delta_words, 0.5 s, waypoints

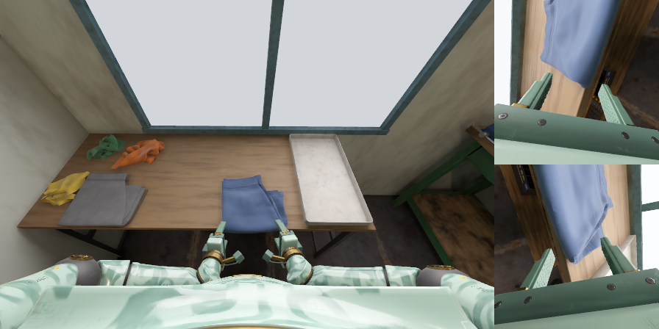R 120 720 232, -18 58 79, -2 -81 59, 73. L -91 720 225, 12 58 80, 2 81 -59, 73. Base. Head 0 52. Camera 1568, 0 79 62, 100 0 0

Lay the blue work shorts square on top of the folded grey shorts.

R left 6 down 29 near 10 tipaway 6 open 5 L right 12 down 30 near 13 tipaway 6 ccw 1 tipleft 1 open 5 B500500500
